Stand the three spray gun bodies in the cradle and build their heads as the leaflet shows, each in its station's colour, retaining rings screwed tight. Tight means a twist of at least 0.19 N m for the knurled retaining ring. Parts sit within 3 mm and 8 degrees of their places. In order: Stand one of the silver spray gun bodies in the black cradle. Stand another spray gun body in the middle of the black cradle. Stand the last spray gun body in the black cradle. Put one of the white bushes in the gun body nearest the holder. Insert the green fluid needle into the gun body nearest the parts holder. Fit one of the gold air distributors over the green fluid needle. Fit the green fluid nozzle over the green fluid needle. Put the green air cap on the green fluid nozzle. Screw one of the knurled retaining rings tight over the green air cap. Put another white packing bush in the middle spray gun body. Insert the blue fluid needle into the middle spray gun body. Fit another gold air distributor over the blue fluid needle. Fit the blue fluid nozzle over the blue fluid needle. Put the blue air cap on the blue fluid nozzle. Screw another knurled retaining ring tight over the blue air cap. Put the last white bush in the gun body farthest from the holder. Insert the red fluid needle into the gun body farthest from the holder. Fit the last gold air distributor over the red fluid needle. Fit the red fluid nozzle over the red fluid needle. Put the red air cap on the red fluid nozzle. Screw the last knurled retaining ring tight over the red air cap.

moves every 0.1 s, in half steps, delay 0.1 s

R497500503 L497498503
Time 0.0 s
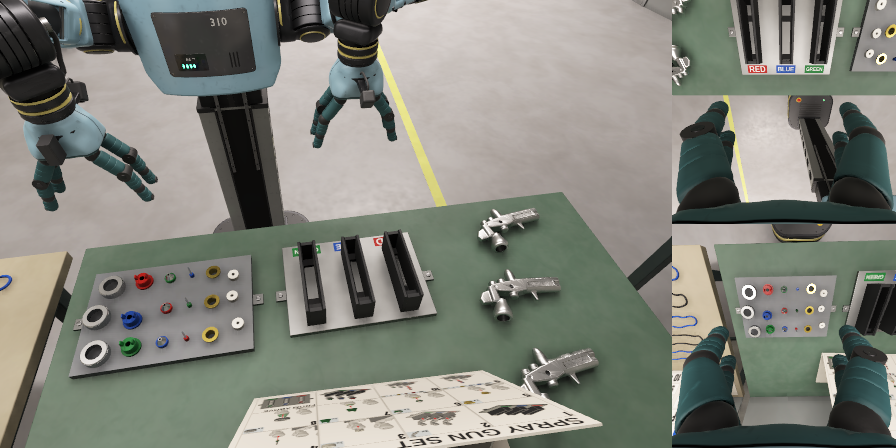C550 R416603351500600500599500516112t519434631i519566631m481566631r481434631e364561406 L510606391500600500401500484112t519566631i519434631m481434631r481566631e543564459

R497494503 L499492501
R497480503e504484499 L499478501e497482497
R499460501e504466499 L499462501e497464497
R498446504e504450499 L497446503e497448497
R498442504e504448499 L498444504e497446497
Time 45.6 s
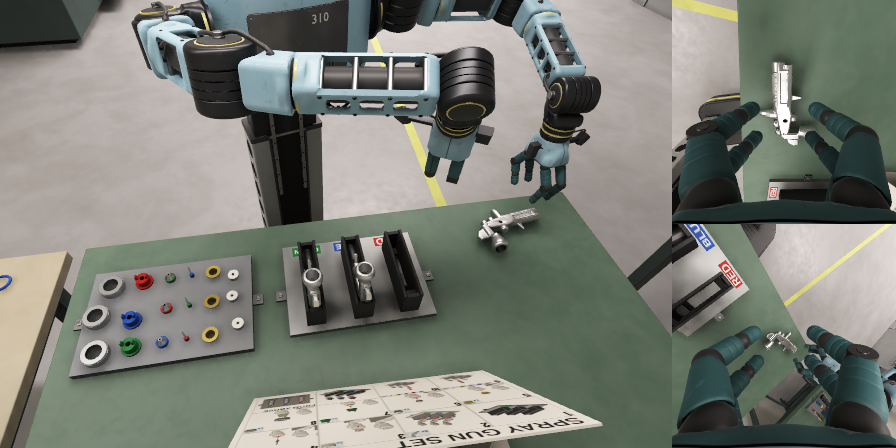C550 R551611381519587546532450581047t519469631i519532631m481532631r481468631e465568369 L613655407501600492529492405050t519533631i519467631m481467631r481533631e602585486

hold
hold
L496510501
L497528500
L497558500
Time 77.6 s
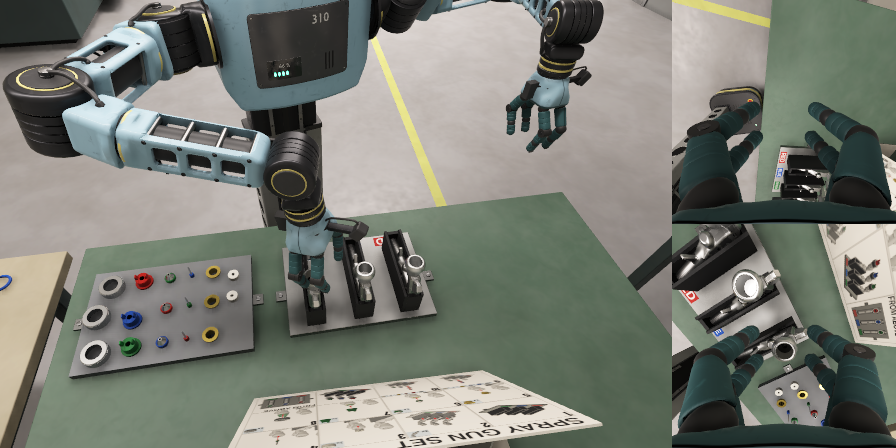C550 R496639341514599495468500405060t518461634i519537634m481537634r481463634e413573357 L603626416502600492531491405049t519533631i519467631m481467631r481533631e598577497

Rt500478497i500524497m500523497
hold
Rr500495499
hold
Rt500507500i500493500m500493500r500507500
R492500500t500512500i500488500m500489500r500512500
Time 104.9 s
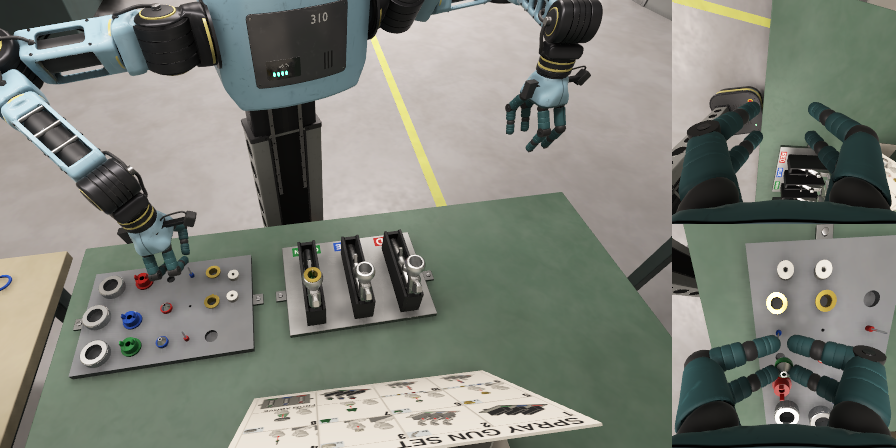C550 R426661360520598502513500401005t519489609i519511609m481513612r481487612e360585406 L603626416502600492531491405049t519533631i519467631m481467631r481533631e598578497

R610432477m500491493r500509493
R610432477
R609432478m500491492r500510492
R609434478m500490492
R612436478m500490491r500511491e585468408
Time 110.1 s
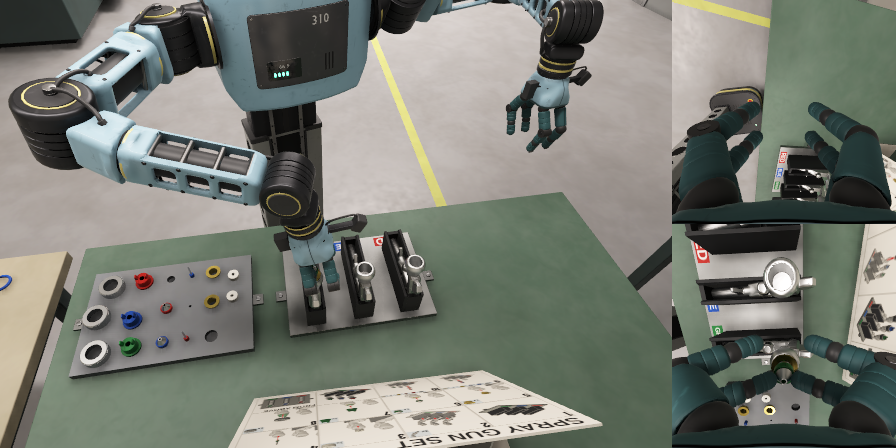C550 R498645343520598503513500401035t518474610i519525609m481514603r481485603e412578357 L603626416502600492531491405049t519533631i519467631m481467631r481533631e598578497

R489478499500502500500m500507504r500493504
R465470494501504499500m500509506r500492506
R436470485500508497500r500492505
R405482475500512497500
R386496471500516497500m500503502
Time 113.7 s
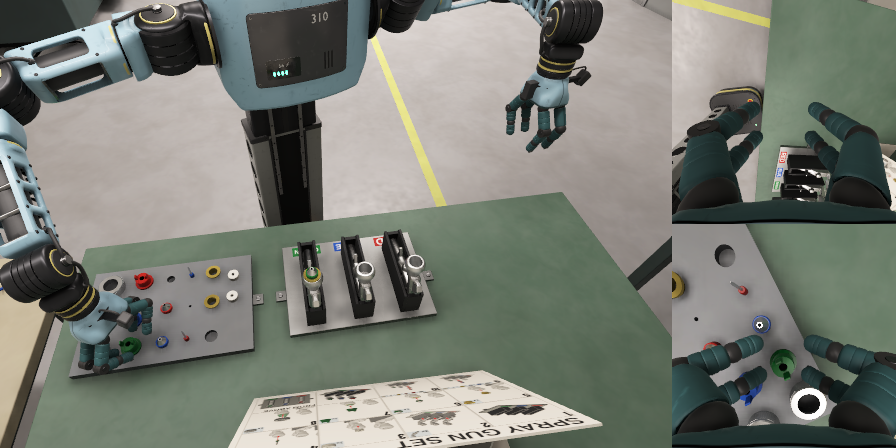C550 R412673321529595491470500405035t518474610i519525609m481525610r481475610e368585388 L603626416502600492531491405049t519533631i519467631m481467631r481533631e598577497

R500528503
R500528503
R500522503
hold
hold
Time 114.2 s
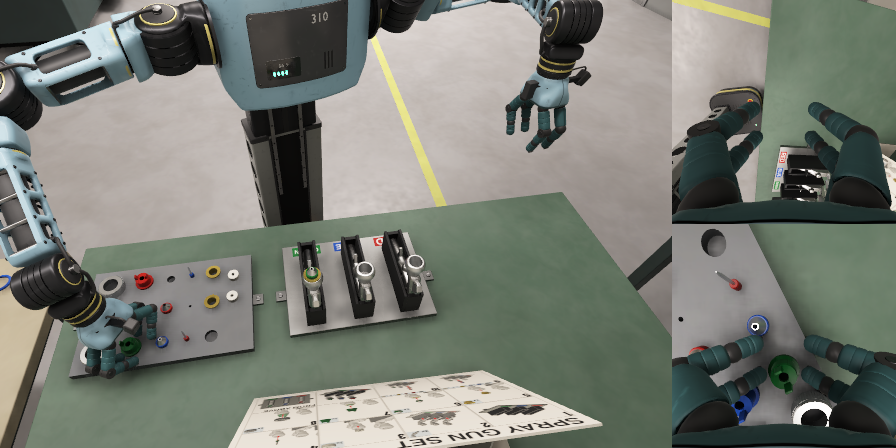C550 R412679321529595491470500405035t518474610i519525609m481525610r481475610e369586386 L603626416502600492531491405049t519533631i519467631m481467631r481533631e598577497

R500500503
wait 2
Rt500509499i500495499m500491499r500504499
hold
Rt500506499m500495499r500504499
Rt500503500i500495500m500496500r500505500
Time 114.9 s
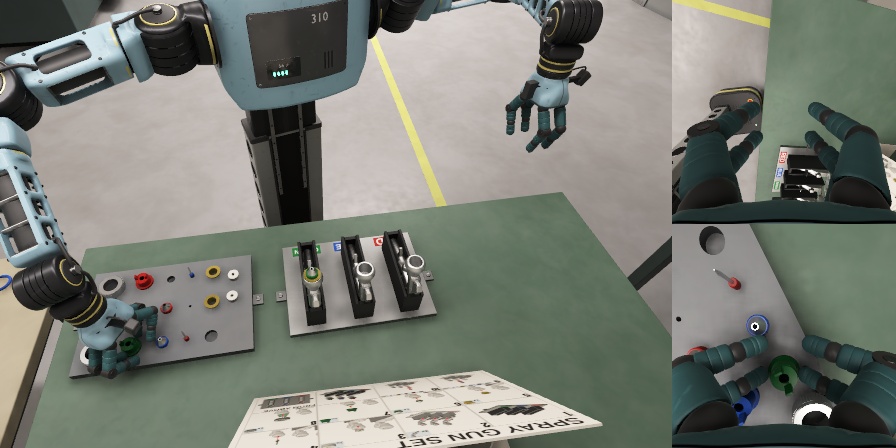C550 R412679321529595491470500405026t518481609i519522609m481520610r481477609e369586386 L603626416502600492531491405049t519533631i519467631m481467631r481533631e598577497

Ri500495501m500500499r500501500
Ri500500501m500499499
Rt500502499i500499499m500496498r500503498
Rt500503497i500497496m500493496r500507496
R500492500t500504496i500493495m500491494r500509494
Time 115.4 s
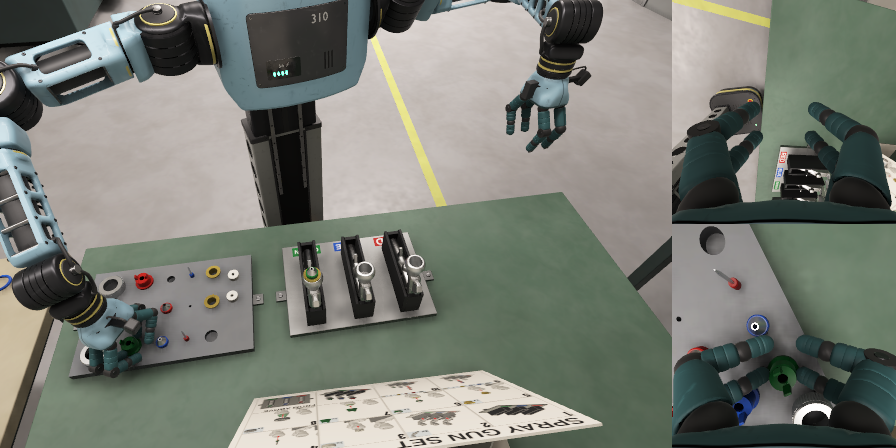C550 R412679321529595491470500405019t518484609i519518609m481519609r481478610e369586386 L603626416502600492531491405049t519533631i519467631m481467631r481533631e598577497

R500480500m500491495r500509495
R505456503t500502499i500497498
R514430506i500499500
R538414512
R570416518t500496503i500504504m500498500r500505500
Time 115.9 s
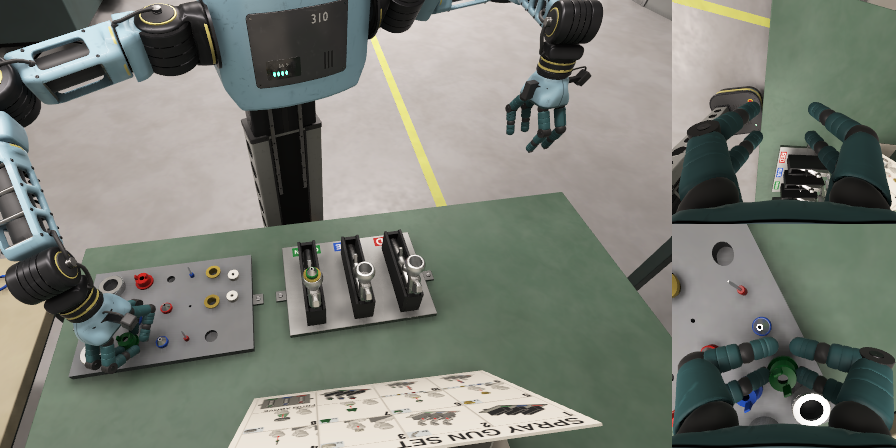C550 R413673321529595491470500405009t518488606i519512605m481518609r481479609e368585388 L603626416502600492531491405049t519533631i519467631m481467631r481533631e598577497

R596424524m500497500r500506500
R613432528r500507501
R619436528m500495499r500508499
R619438528m500494498r500508498e526490460 Le499500499
R617438529m500493497r500508497e531488454
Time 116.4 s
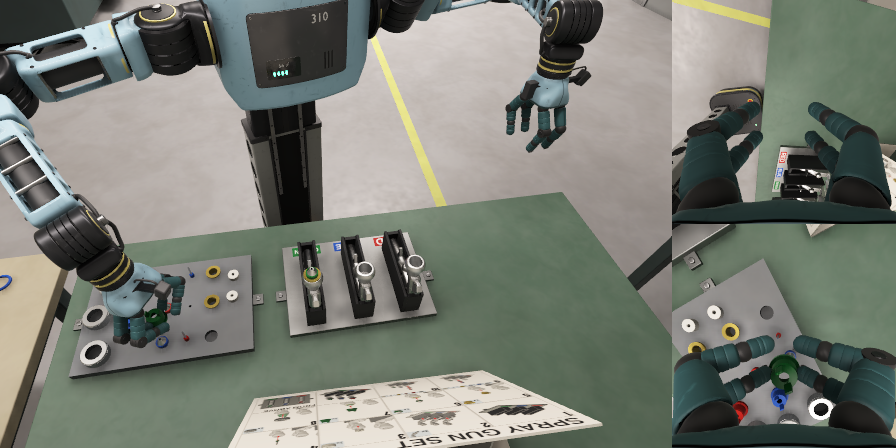C550 R432656325529595490469499405016t518484609i519516608m481520611r481481612e368584387 L603626416502600492531491405049t519533631i519467631m481467631r481533631e598577497

R616438531m500492496r500508496e538484447
R616440531r500509495e548484446
R619440531m500491495e557478441
R620444530500502497500m500490495r500510494e566476439
R621450531m500490493r500510493
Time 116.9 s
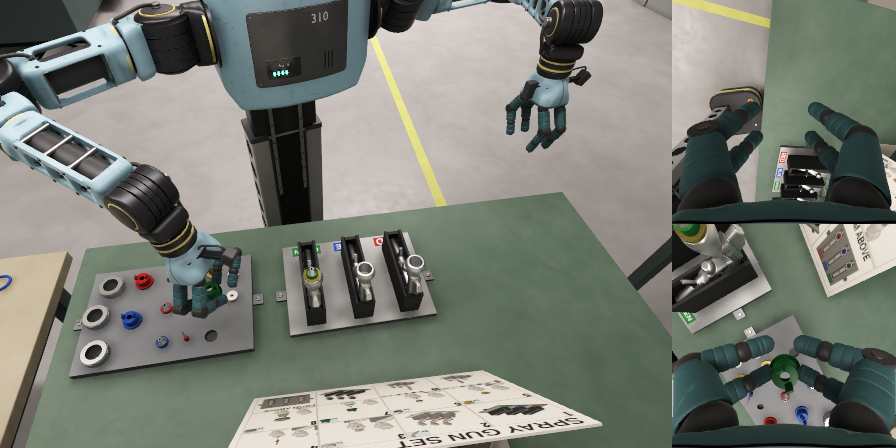C550 R458643331528595491469500405016t518484609i519516609m481520612r481481612e377580376 L603626416502600492531491405049t519533631i519467631m481467631r481533631e598578497

R624460531m500489493
R626472533m500488492r500511492
R623488533
R614504529m500487491r500512491e602490455
R589520525
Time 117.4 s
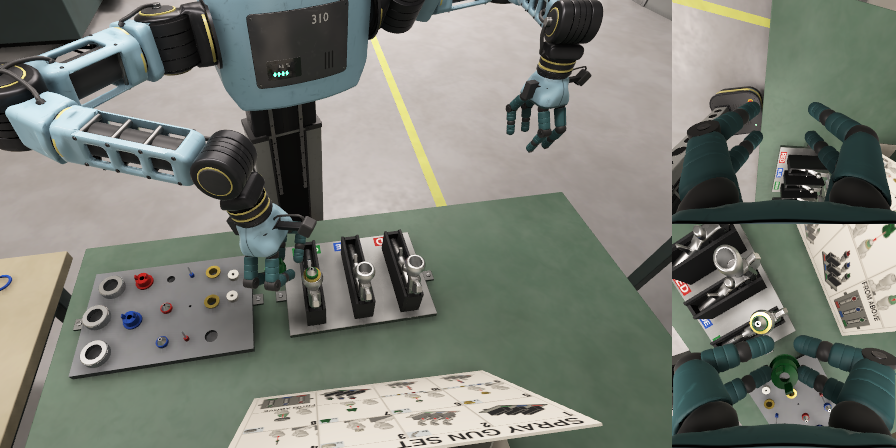C550 R486635338529595490468500405016t518484609i519516609m481520611r481481611e396576362 L603626416502600492531491405049t519533631i519467631m481467631r481533631e598578497

R553528514m500486491r500513491
R522526507m500486490r500513490
R503516503m500485490r500514490
Rr500514489
R496502501500500500500m500484489r500515489
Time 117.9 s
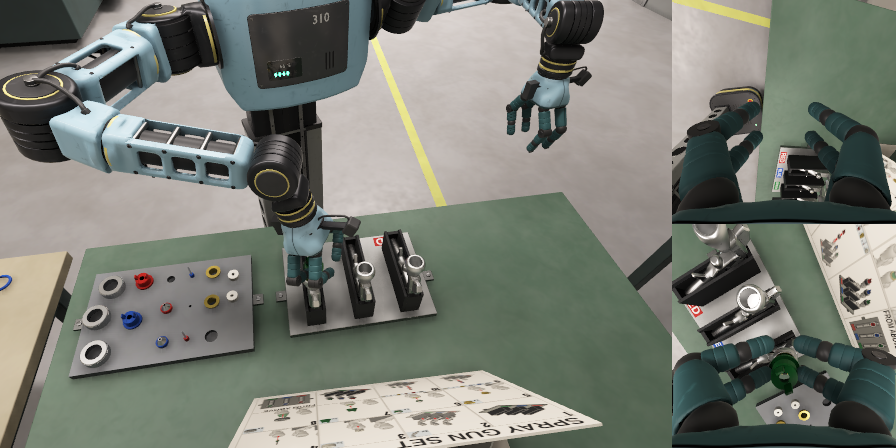C550 R498640341529595490469500405016t518484609i519516609m481519611r481481611e407576358 L603626416502600492531491405049t519533631i519467631m481467631r481533631e598578497

hold
Rm500483488r500516488
hold
Rm500482487
Rr500517487
Rm500482486
Rm500481486r500518487
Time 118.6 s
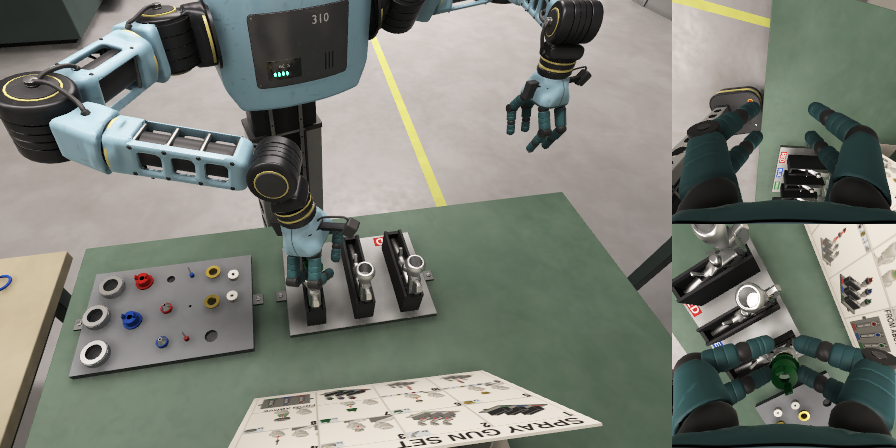C550 R498640341529595490469500405016t518484609i519516609m481519611r481481610e407576358 L603626416502600492531491405049t519533631i519467631m481467631r481533631e598578497

Rm500481485r500518486
Rm500480485
Rm500480484r500519485
R496500501m500479484
Rm500479483
Rr500520484
Rm500478482
Rr500521483
Rm500477481
R497500500500498500500r500522482
R497502503501492501500m500477480
R498506504500488503500m500476479
R498514504500488503500r500523481
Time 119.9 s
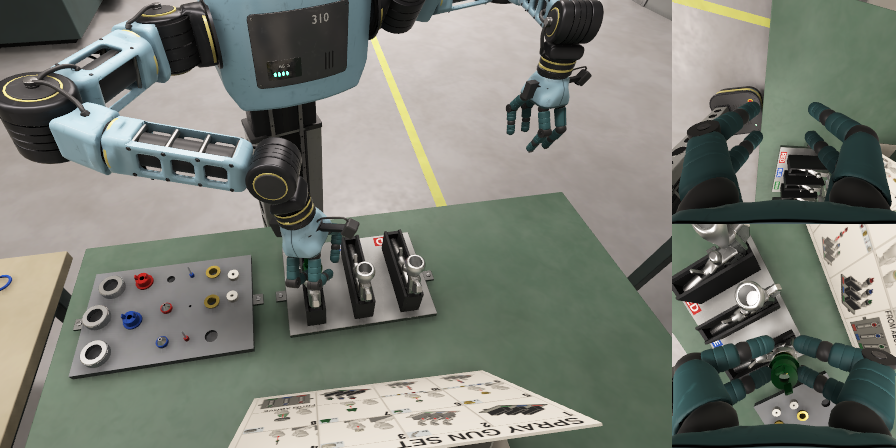C550 R498641341529595491471500404016t518484609i519516609m481519611r481481610e407577358 L603626416502600492531491405049t519533631i519467631m481467631r481533631e598578497

R498520504500490503500m500476478
R497522503r500523480
R497520503m500475477r500524480
hold
Rr500524479
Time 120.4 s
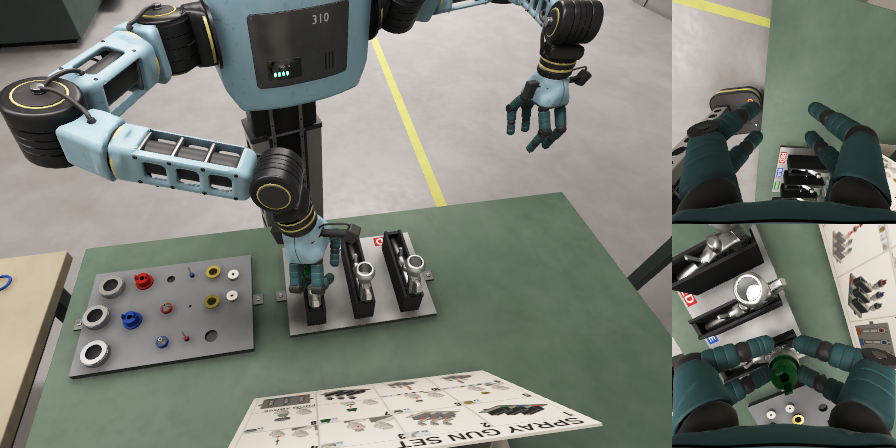C550 R498645341527596493476500403016t518484609i519516609m481519611r481481610e408578358 L603626416502600492531491405049t519533631i519467631m481467631r481533631e598578497

R499500501m500474476r500525478
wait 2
Rr500525477
Rt500489503i500511503m500482483r500518484
Rt500488504i500512504m500483486r500516487
Rt500490503m500484486r500515487
Rm500485488r500514489
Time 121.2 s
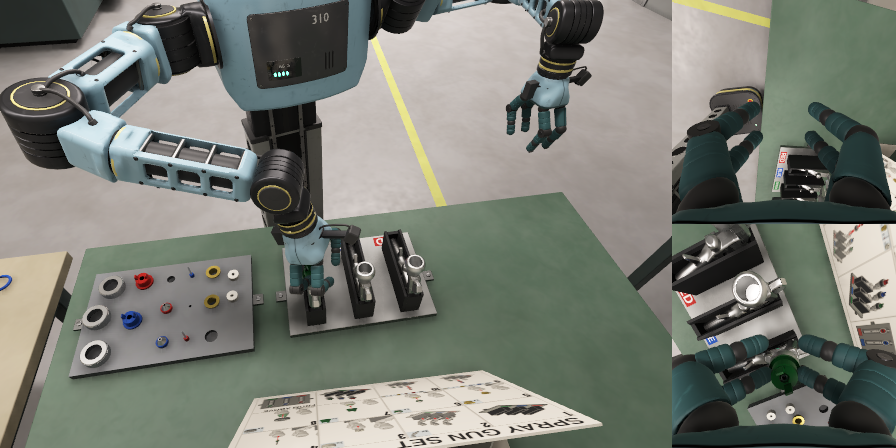C550 R498645341527596493476500403031t518476611i519523611m481520610r481481610e408578358 L603626416502600492531491405049t519533631i519467631m481467631r481533631e598578497

Rm500487489r500513490
Rm500488490r500511491
Rm500489491r500510492
Rm500490493r500508494
Rm500492494r500507495
Rm500493495r500506496
Rm500495496r500505497
Rm500496498r500503499
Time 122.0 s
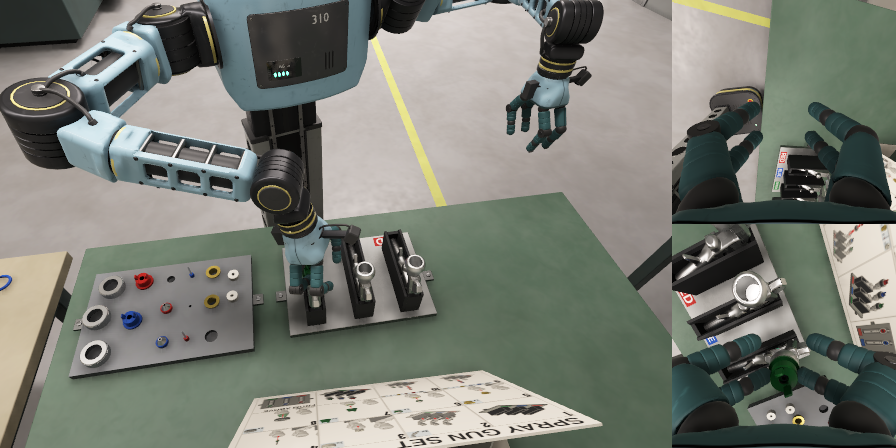C550 R498645341528596493476500403040t518472612i519528612m481519608r481480608e408578358 L603626416502600492531491405049t519533631i519467631m481467631r481533631e598578497

Rm500498499r500502500
Rm500499500r500500501
Rm500501501r500499501
Rm500502501r500498501
Rm500504502r500497502
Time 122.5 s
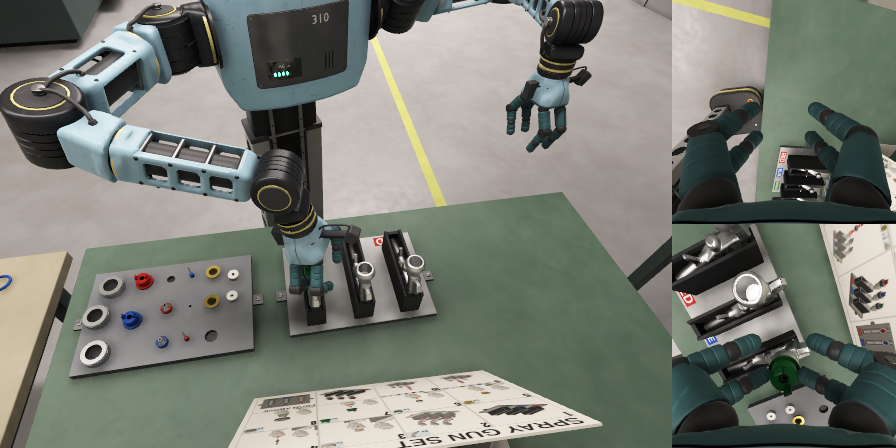C550 R498645341528596493476500403040t518472612i519528612m481520609r481479610e408578358 L603626416502600492531491405049t519533631i519467631m481467631r481533631e598578497

Rm500505502r500496502
Rm500506503r500495502
hold
R499492501m500503501r500497501
R499482501
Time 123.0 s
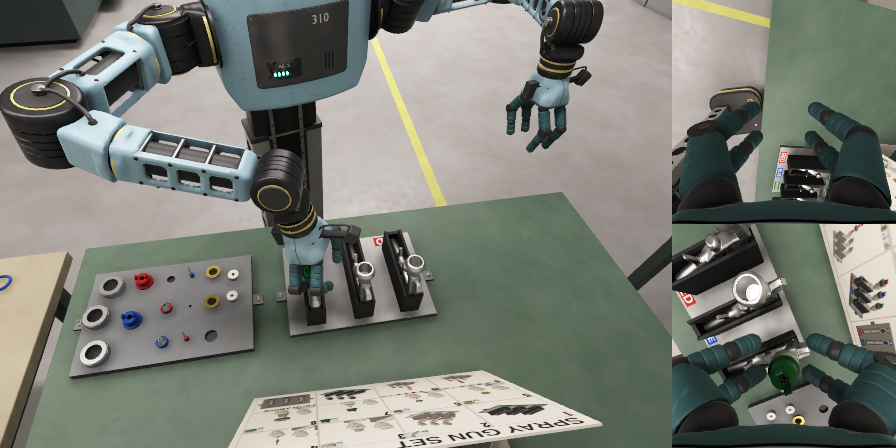C550 R498645341527596493476500403040t518472612i519528612m481527612r481474612e408578358 L603626416502600492531491405049t519533631i519467631m481467631r481533631e598578497

R489462499500502500500
R476442497501506501500r500499500
R447440491503512503500
R415458482503520506500
R385484476504526507500
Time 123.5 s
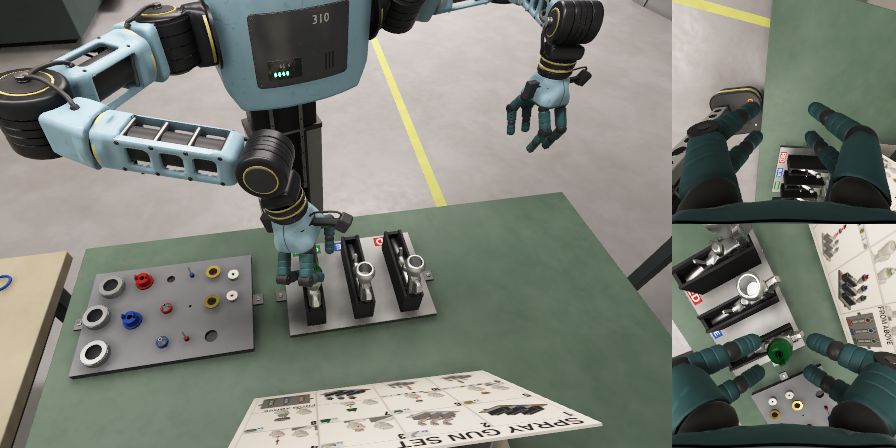C550 R493636340526596492472500404040t518472612i519528612m481528612r481472613e405576359 L603626416502600492531491405049t519533631i519467631m481467631r481533631e598578497

R371502473505530509500e418498541
R368512473506532510500
R371520473506532510500
R373530474506532510500
R374538476506532510500
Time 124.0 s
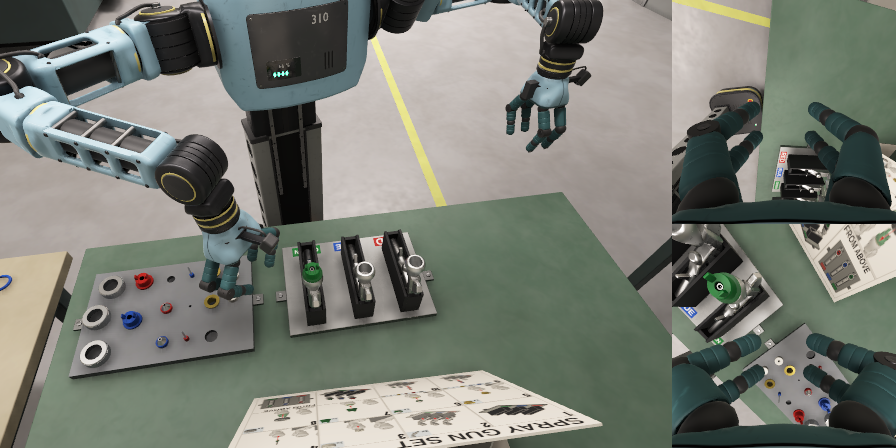C550 R466637334519598491451501413040t518472612i519528612m481528612r481472613e387576368 L603626416502600492531491405049t519533631i519467631m481467631r481533631e598578497

R375544477506532510500
R375548477508532509500
R377548476507532507500
R378550475507532507500
R380550476507532507500
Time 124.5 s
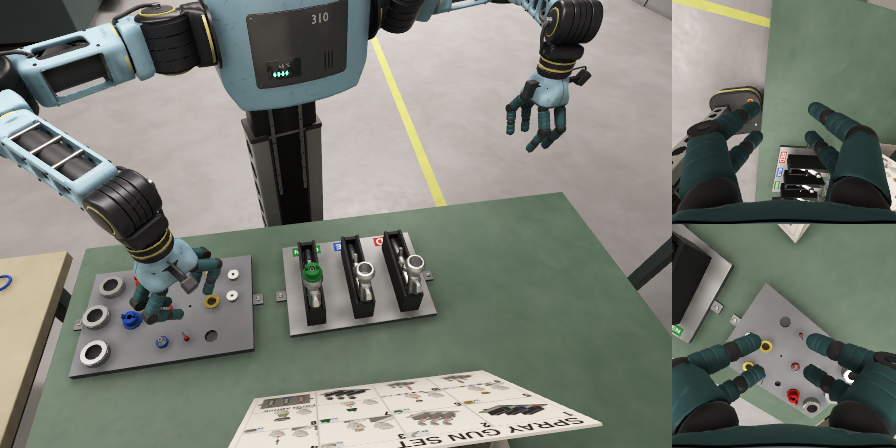C550 R439647328512599493432503427040t518472612i519528612m481528612r481472613e374581379 L603626416502600492531491405049t519533631i519467631m481467631r481533631e598578497

R380550476508532509500
R380548476508532509500
R380548476505532509500
R380548476505530509500
R380550476505530509500
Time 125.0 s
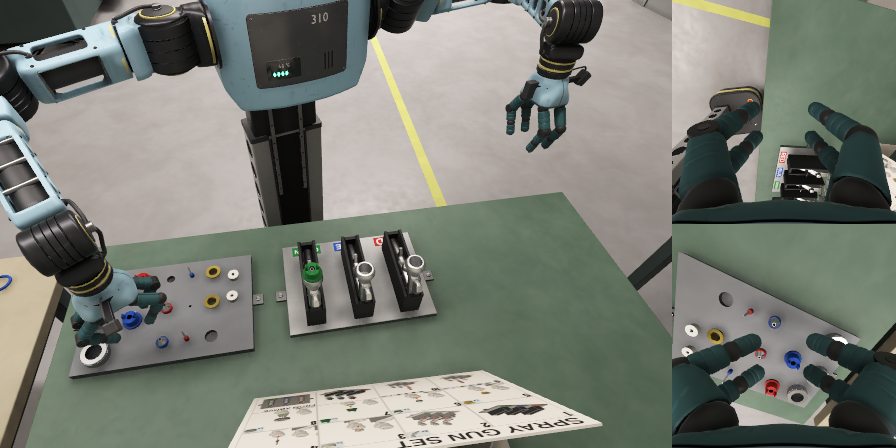C550 R413658323505600496416502445040t518472612i519528612m481528612r481472613e369583386 L603626416502600492531491405049t519533631i519467631m481467631r481533631e598578497

R391556480507528507500
R409564482505524506500
R436562488503518506500
R462552494
R485534498
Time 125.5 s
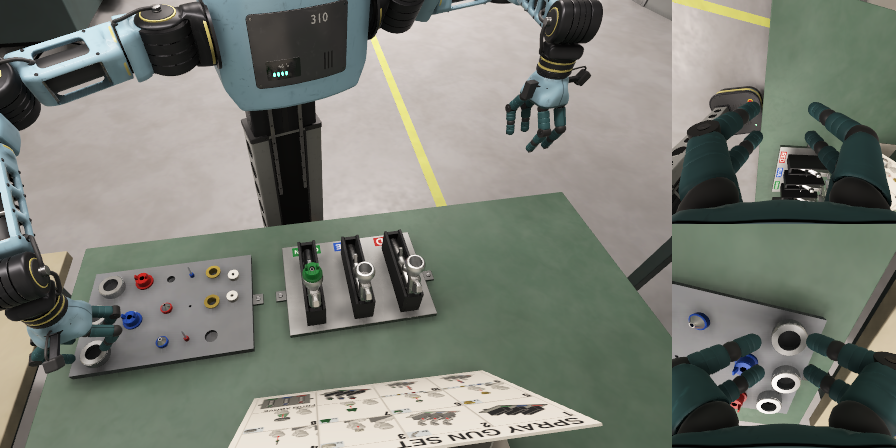C550 R392671319500600501408501461040t518472612i519528612m481528612r481472613e369585385 L603626416502600492531491405049t519533631i519467631m481467631r481533631e598578497

R496516501
hold
R500500503
hold
hold
hold
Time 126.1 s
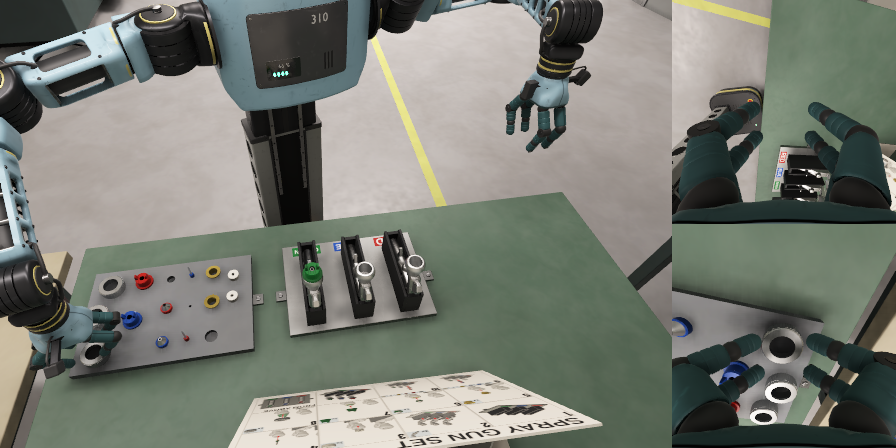C550 R391674319500600500408500462040t518472612i519528612m481528612r481472613e370586384 L603626416502600492531491405049t519533631i519467631m481467631r481533631e598578497

hold
hold
hold
R501498501
R504498502
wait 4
R499506501
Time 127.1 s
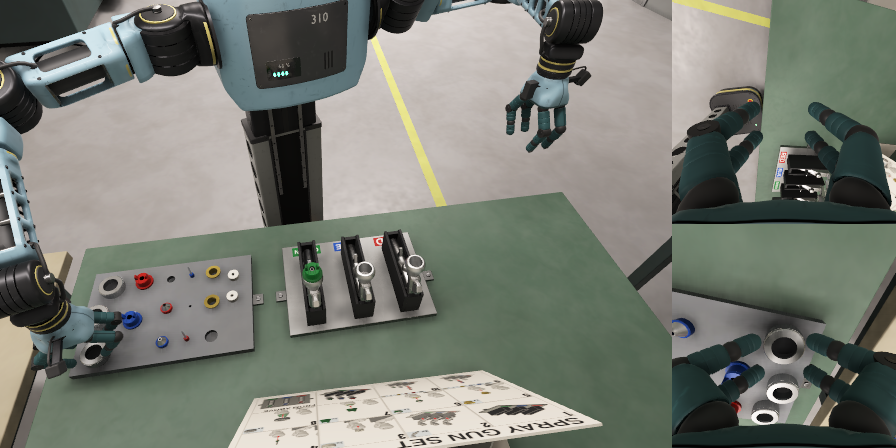C550 R392674319500600500408500462040t518472612i519528612m481528612r481472613e370586384 L603626416502600492531491405049t519533631i519467631m481467631r481533631e598578497

R500514503
R500524503e508500485
R500530503e511500485
R500526500
R500522503
